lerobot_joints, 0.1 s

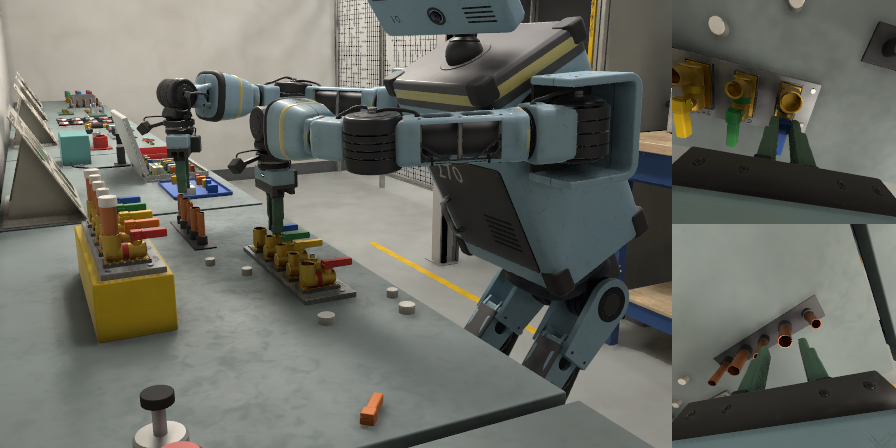R joints 119 56 -85 74 -91 96 -143, 577 -441 106, 0 0 -100, -32 -95 0, 40. L joints 115 -16 -88 67 -94 92 83, 449 -168 59, 0 0 -100, 1 -100 0, 16. Torso joints 393. Base. Camera 877 1118 408, -39 -89 -25, -91 40 -1
{"right_j1.pos": 119.1, "right_j2.pos": 55.6, "right_j3.pos": -84.7, "right_j4.pos": 74.0, "right_j5.pos": -90.9, "right_j6.pos": 96.5, "right_j7.pos": -142.7, "right_grip.pos": 37, "left_j1.pos": 115.1, "left_j2.pos": -15.9, "left_j3.pos": -87.7, "left_j4.pos": 66.5, "left_j5.pos": -93.7, "left_j6.pos": 91.8, "left_j7.pos": 82.7, "left_grip.pos": 14, "t1.pos": 392.8, "forward.pos": 0.0, "left.pos": 0.0, "turn_left.pos": 0.0}

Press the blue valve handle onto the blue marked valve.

{"right_j1.pos": 119.1, "right_j2.pos": 55.6, "right_j3.pos": -84.7, "right_j4.pos": 74.1, "right_j5.pos": -90.9, "right_j6.pos": 96.5, "right_j7.pos": -142.7, "right_grip.pos": 37, "left_j1.pos": 115.2, "left_j2.pos": -15.9, "left_j3.pos": -87.6, "left_j4.pos": 66.6, "left_j5.pos": -93.6, "left_j6.pos": 92.0, "left_j7.pos": 82.8, "left_grip.pos": 11, "t1.pos": 392.8, "forward.pos": -0.1, "left.pos": 0.1, "turn_left.pos": 0.0}
